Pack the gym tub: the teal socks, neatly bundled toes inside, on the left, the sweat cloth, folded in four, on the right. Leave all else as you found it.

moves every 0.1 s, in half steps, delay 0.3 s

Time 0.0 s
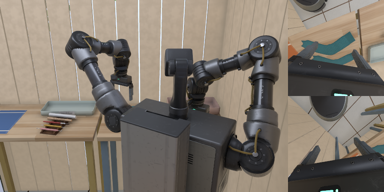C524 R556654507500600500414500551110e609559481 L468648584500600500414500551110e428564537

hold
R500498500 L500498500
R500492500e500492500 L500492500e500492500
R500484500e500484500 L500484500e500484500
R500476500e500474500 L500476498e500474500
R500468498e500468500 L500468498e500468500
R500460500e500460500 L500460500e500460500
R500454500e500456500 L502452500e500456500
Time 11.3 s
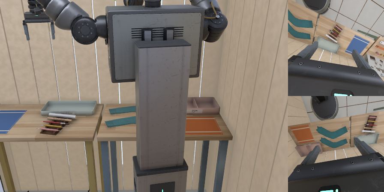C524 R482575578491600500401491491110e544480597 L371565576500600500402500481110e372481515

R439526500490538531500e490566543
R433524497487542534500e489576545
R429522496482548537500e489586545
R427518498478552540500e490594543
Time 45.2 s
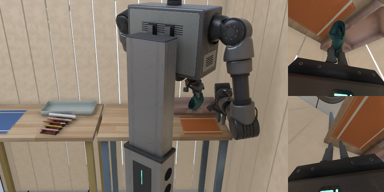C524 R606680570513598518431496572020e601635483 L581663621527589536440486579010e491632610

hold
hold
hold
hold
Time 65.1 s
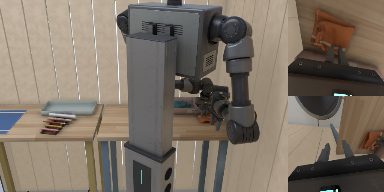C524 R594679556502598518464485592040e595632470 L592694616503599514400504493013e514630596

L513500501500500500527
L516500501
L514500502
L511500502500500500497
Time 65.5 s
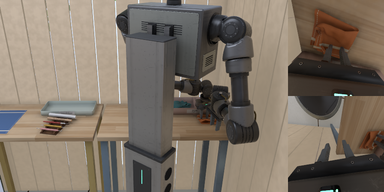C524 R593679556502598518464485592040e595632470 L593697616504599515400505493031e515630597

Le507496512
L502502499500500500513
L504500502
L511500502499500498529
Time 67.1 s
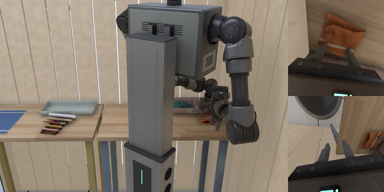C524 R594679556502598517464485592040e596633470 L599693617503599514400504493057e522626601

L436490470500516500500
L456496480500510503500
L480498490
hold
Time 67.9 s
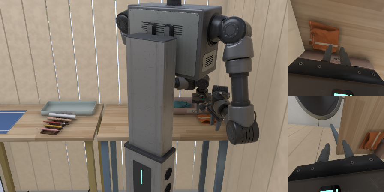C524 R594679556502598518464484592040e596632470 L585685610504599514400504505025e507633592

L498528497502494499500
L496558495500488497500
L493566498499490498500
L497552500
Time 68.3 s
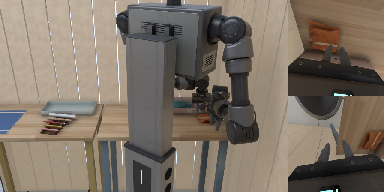C524 R593679556502598518464485592040e596632470 L585685610504599514400504504025e507633592

L500530500
L502510499500500500488
L506506498
L512506499500500500475
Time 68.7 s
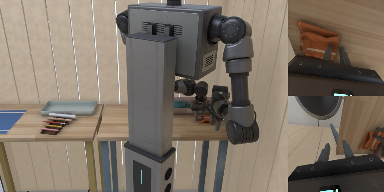C524 R593679556502598517464485592040e596632470 L584697610504599514400504499025e506633596

L513506501
L511506502
L508506501
hold
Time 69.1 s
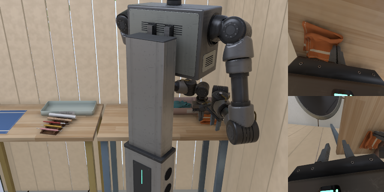C524 R593679556502598518464484592040e596632470 L586697609505599514400505499002e508632597

hold
L503500500502502499500
L512468499501510492500
L523432501502518486500
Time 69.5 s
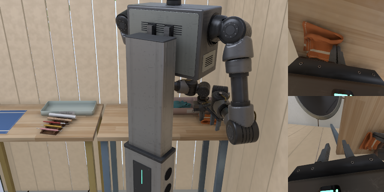C524 R593679556502598518464484592040e596632470 L587697610504599514400505499002e509632597

L526408501504524482500
L526404501504528482500
L523416501508538487500
L522436503515550494500
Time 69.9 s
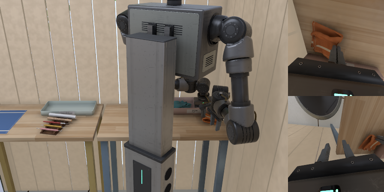C524 R594679556502598517464485592040e596633470 L590688610512598514401511507002e508632596

L518460504520558500500e520492510
L513478508522562506500e520490517
L510488507522562509500
L509488506522564509500
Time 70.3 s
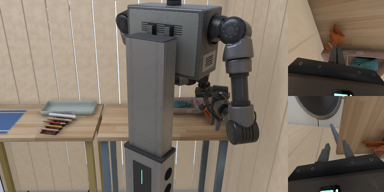C524 R593679556502598518464484592040e596633470 L595673610524596516409517537002e508633593

L511486505523564508500
L511488505523564508500
L511490505523564508500
L509490506522562509500
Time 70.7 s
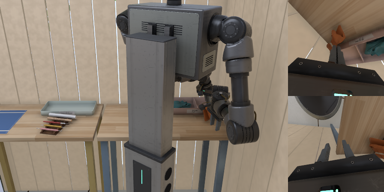C524 R593679556502598518464485592040e596632470 L597670611527594520434504575002e511631597

L509488506523562508500
L510488503520558507500e516484533
L507492502514538505500e513488525
L503498500505516504500
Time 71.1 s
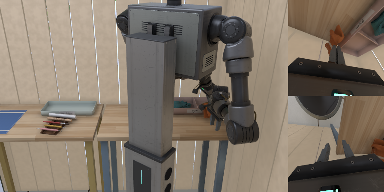C524 R593679556502598518464485592040e596632470 L599668612532592522473487595002e513629602

L500502500
hold
hold
hold
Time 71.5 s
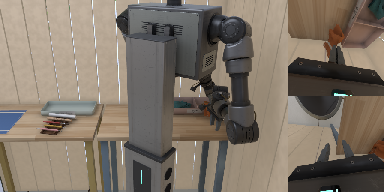C524 R593679556502598517464485592040e596632470 L600666613534591522496478597002e515627607

hold
hold
hold
hold
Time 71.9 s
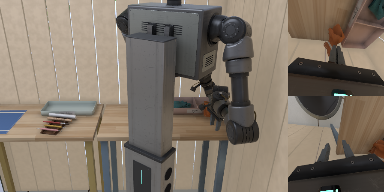C524 R593679556502598518464485592040e596632470 L600666612534591522495478597002e515627607

hold
hold
hold
hold
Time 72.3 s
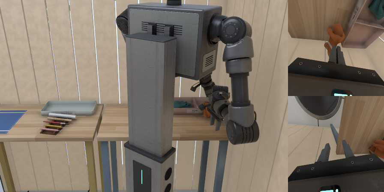C524 R593679556502598518464485592040e596632470 L600666612534591522495478597002e515627607

hold
hold
hold
hold
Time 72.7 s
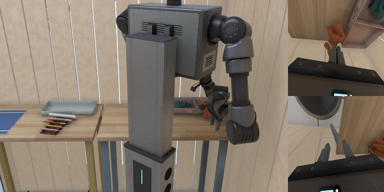C524 R593679556502598518464485592040e596632470 L600666612534591522495478597002e515627607

hold
hold
hold
L501510532501500502500
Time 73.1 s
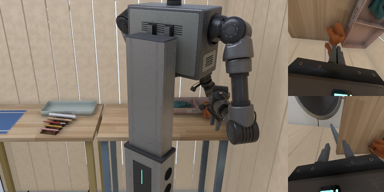C524 R593679556502598518464485592040e596632470 L600666612534591522495478597002e515627607

L502520560502498503500
L501524579502498506500
L501524576502500506500
L502526573502500506500
L503526568502498506500
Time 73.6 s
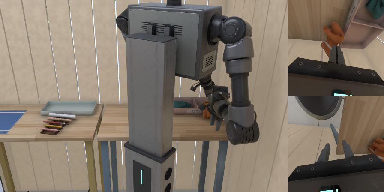C524 R593679556502598518464484592040e596632470 L601668618532592523495477597002e515625613

L503526565503498508500
L502528563505498506500
L501532562505500506500
L500534557502500506500
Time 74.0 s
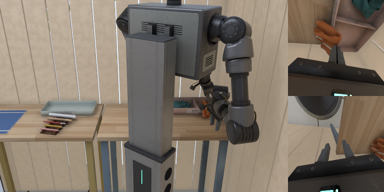C524 R593679556502598518464485592040e596632470 L601674633528593525495476597002e516619624

L501534552502498506500
L502534546502498506500
L501536539504500505500
L503534538504500505500
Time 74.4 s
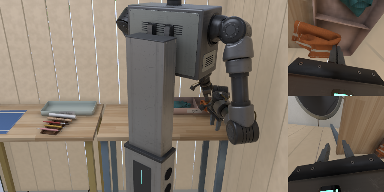C524 R593679556502598518464485592040e596632470 L602680646523594527496473596002e518613630

L502536533
L501532532502500503500
L499522518
hold
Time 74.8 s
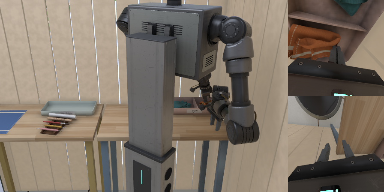C524 R593679556502598518464485592040e596632470 L602688655519594529496472596002e523610631

L500500500
hold
hold
hold
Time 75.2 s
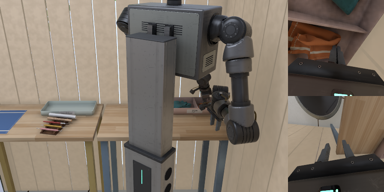C524 R594679556502598518464485592040e596632470 L602692659517594530496471596002e527608631

L498502514508498501500
L497502527517496503500
L498502534522496503500
L499502533520498503500
L500502520514498502500
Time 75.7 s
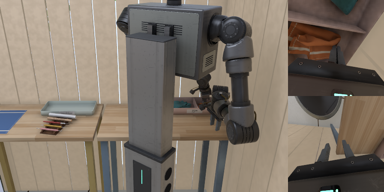C524 R593679556502598518464485592040e596632470 L602693661516593533496467594002e527608631

hold
hold
hold
hold
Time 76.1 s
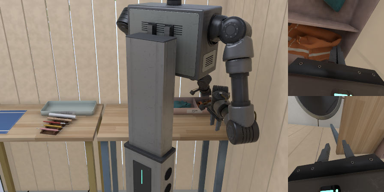C524 R593679556502598518464485592040e596632470 L602693666514589544495457590002e529607630

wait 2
L499496496500500500516
L500494493
hold
L499494496
L497474485496502498500
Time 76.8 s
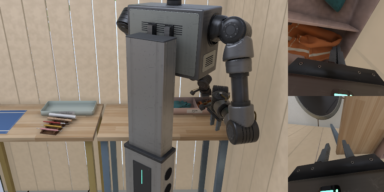C524 R593679556502598518464485592040e596632470 L602693665514589544495456590002e528607630

L493452473491504494500
L492442462482506493500e452510523
L491448457478510491500
L493466470484508495500
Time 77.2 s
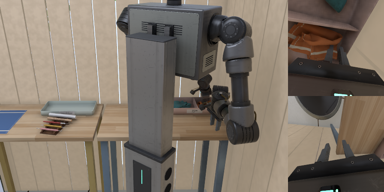C524 R594679556502598518464484592040e596632470 L602690663515589543495457590018e526608631

hold
L502498499
hold
hold
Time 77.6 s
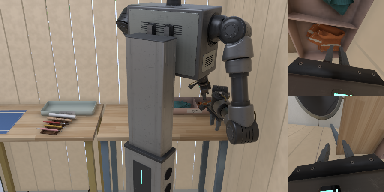C524 R593679556502598518464485592040e595632470 L600680656522592532498468595018e518610634

L497504472488518497492
L496510444475538493489
L495514429470546490500
L495514429470546490495
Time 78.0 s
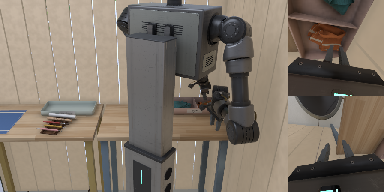C524 R594679556502598518464485592040e596632470 L600680656521593531498469595018e518610634

L493526440474540492500
L491538454479534495500
L493546473488522497500
L495546489494512499500
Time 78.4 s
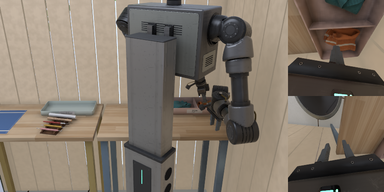C524 R593679556502598518464485592040e596632470 L599683643532595506524486596000e513612634

L496542498
L500530500
L500516500
hold
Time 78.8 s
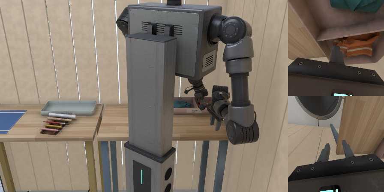C524 R593679556502598518464485592040e596632470 L598691637534594491540494591000e514613633

hold
L500502500
hold
hold
